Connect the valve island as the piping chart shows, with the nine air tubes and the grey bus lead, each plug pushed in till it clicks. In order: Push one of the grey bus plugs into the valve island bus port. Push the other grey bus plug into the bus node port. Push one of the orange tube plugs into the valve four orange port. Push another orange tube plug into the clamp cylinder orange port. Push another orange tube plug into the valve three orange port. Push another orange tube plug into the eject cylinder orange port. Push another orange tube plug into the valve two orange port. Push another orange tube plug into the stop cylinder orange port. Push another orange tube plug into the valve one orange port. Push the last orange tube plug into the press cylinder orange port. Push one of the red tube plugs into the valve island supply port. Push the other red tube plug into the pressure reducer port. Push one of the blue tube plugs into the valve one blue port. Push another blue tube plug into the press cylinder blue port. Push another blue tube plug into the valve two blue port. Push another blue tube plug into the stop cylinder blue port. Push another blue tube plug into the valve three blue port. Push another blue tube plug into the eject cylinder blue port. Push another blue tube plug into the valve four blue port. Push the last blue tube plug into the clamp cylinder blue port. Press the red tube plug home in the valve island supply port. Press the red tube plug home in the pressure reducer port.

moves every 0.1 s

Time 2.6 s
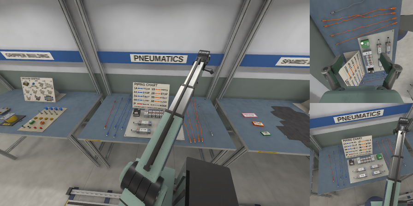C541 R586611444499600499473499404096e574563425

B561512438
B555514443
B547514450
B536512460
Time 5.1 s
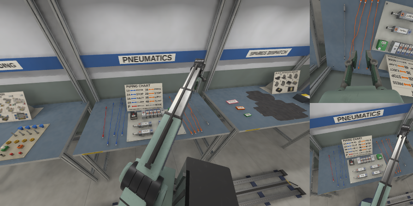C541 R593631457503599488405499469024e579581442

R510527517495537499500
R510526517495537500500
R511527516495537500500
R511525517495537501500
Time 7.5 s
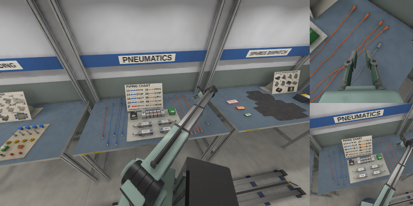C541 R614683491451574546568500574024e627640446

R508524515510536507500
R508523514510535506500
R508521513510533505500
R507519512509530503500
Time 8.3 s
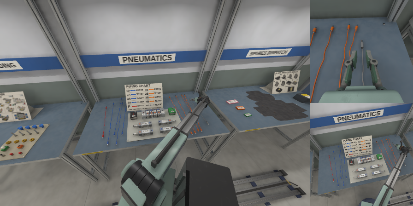C541 R618695499485558580598500519024e612659433

hold
hold
R500500500500500500500
R500501501
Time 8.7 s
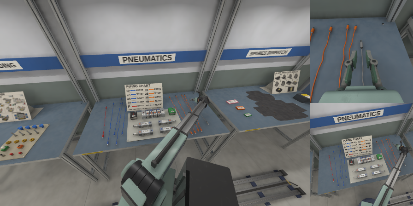C541 R618696499487558581599500517024e611659434

R498507509
R497513519
R496519529499500500500
R496521533
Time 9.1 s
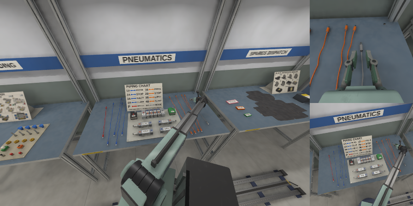C541 R618699504486558580599500517024e611662438

R495522530
R496521524
R497519516501500500500
R498515510
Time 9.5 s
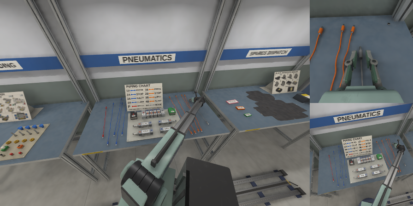C541 R616707514486558580599500517024e610669447

R498509505
hold
hold
R499503502500500500490
R499503502500500500490
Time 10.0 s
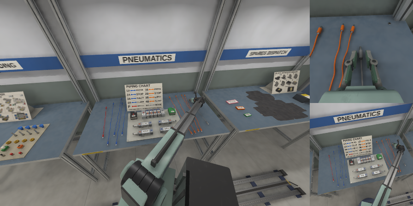C541 R616708514487557581599500517024e610671448

R499503502500500500490
R499504502500500500480
hold
hold
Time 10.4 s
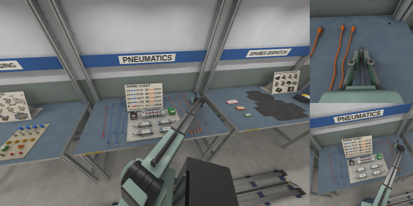C541 R616708514487557581599500517011e610671448

hold
hold
R500498500498500500500
R500488499496500499500
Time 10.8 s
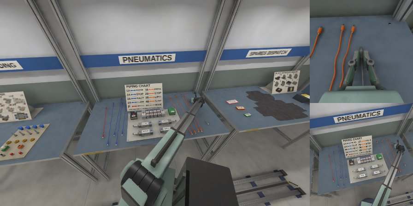C541 R616708514487557581599500516010e610671448

R494476493491498498500
R484463484486496497500
R470461475479492495500
R456465470475489494500
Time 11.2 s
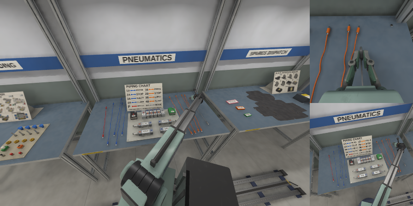C541 R613700511486566574598499519010e606656449

R446472466473486492500
R440477464472484491500
R437480463472484490500
R435481463473484489500
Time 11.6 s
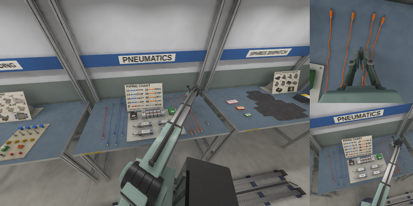C541 R592689498484589543593499538010e589637452

R435483463474483488500
R435483463475483487500
R436484463476483485500
R436485463477483484500
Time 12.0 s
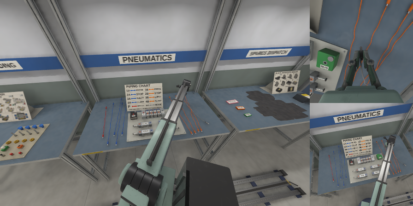C541 R569683485493599513583499555010e564627455

R435487463478484483500
R434489463478484482500
R434489464479484481500
R433489463480483481500
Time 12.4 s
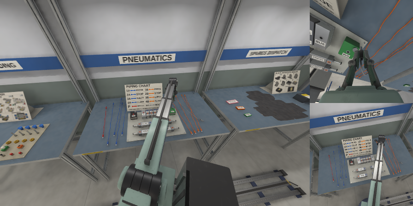C541 R547679472514598488571498571010e534624455

R434491463482484480500
R434495463483484479500
R442505467486486481500
R454517474489489484500
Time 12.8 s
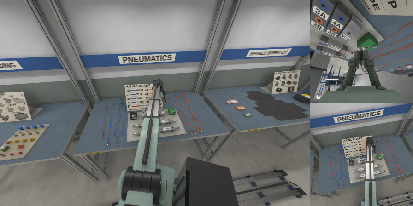C541 R525677460541588475556498583010e501627450

R471525482493493490500
R486526491496496495500
R495520496
R500511499
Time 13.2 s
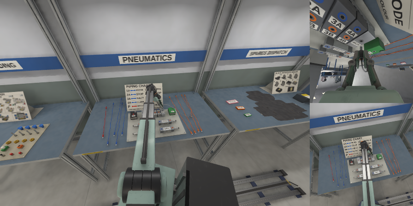C541 R518685455550582472550499587010e489637447

hold
hold
hold
hold
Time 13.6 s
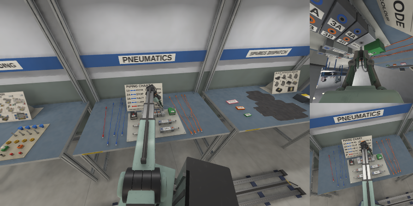C541 R518687455550582472550499587010e490638447

R500506501
R500511501
R500513501
R500511501
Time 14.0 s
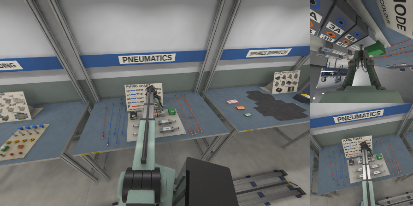C541 R518689455550582472550499587010e490640447

R500508500
R500507500
R500505500
hold
